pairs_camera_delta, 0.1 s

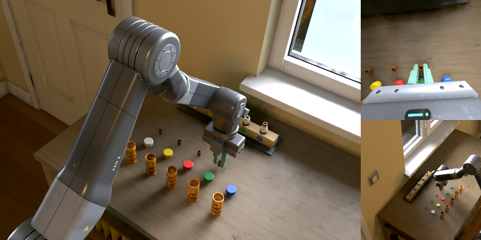R 118 122 1180, -3 71 70, 81 43 -40, 12. Base. Camera 940, 3 -71 -70

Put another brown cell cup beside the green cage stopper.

position x=-1 y=+4 z=+3 grip=-3
